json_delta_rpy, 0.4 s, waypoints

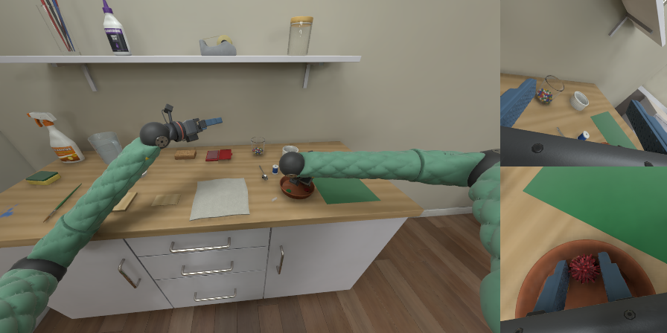R 710 -294 940, 46 -49 -74, -73 -68 0, 36. L 808 92 1177, 66 -75 -7, -65 -62 44, 110. Camera 151 -8 1409, 83 -7 -56, -9 -100 0

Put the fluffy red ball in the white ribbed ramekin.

{"right": {"position": {"x": 0.8, "y": 0.8, "z": 0.6}, "rotation": {"roll": 0.0, "pitch": -0.1, "yaw": 0.0}, "grip": 0.28}, "left": {"position": {"x": -0.4, "y": 0.4, "z": 0.3}}}
